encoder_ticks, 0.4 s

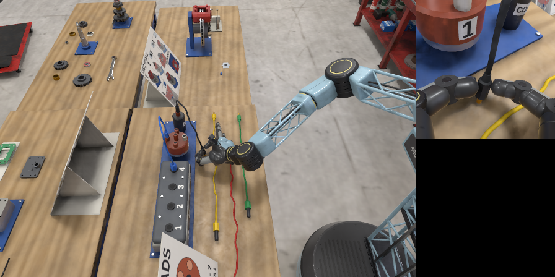R joints 66 107 68 101 8 -73 2, 824 -293 886, 66 -52 -54, -55 -83 11, 15, tips 0 -21 158, 30 125 157, 0 17 160, -30 120 161. Torso joints 708. Camera 721 516 1928, 6 -64 -77, -100 -6 -3
2796,3267,2823,3202,2136,1218,2069,15,0,-21,158,30,125,157,0,17,160,-30,120,161,708

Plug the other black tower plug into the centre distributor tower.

2796,3267,2823,3202,2136,1218,2069,0,0,-19,157,30,124,158,0,13,158,-30,123,158,708
